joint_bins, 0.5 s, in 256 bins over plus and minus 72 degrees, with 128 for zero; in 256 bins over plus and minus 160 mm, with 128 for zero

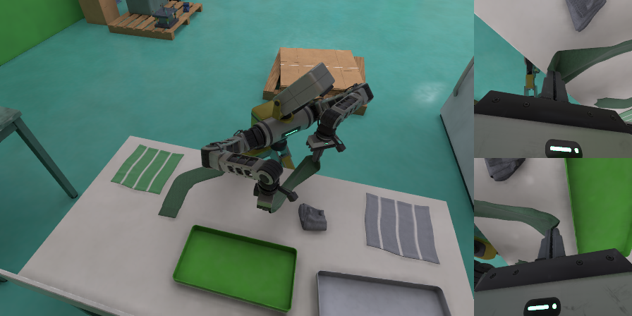R joints 141 54 -115 76 -63 115 -21, 419 -374 991, -4 4 -100, 67 -74 -5, 2. L joints 138 4 -97 79 -41 94 -118, 337 -60 993, -1 -5 -100, -23 -97 5, 2. Torso joints 182. Base. Camera 817 -731 1822, -58 35 -74, 52 86 0

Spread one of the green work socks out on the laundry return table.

128 128 128 128 128 128 128 0 128 128 128 128 128 128 128 0 128 78 122 151
